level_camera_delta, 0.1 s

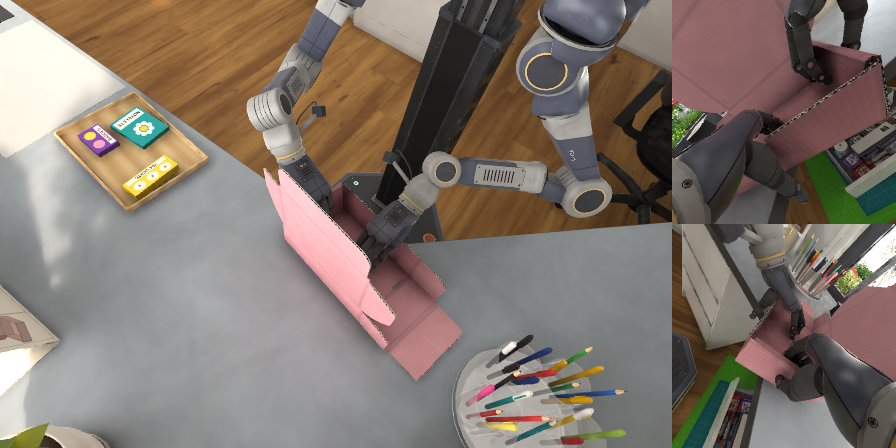R 38 758 491, 6 100 -6, 67 -8 -74, 14, tips 16 42 122, 21 71 125, 4 71 125, -13 71 121, -27 71 109. L 165 802 418, -16 97 -16, 70 23 68, 96, tips 15 12 123, 21 -106 124, 4 -107 125, -12 -106 121, -28 -103 103. Base. Camera 1554, 10 86 51, 99 -11 0

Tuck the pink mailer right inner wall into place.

R498498501500500500486t502522490i499488497m500494498r501497499l500498500 L502509502503500497493t500499500i500500500m501513502r500500500l500499500 B500500500
